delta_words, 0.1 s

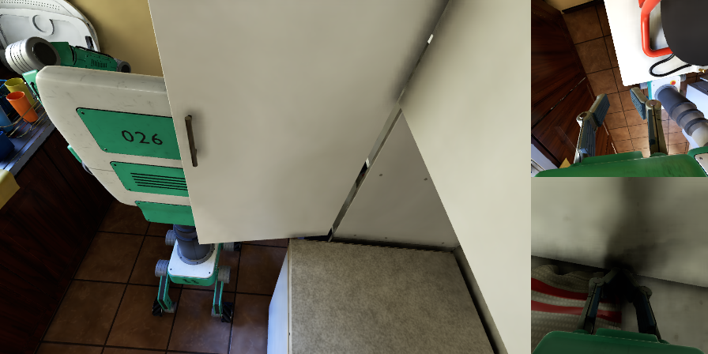R 894 915 718, 83 55 -5, -6 1 -100, 0. L -558 856 1089, 0 100 0, 100 0 -6, 36. Base. Camera 1816, 6 76 65, 100 -8 0

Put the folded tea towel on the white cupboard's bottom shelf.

R left 1 up 3 near 2 tipleft 1 L right 1 B500500500
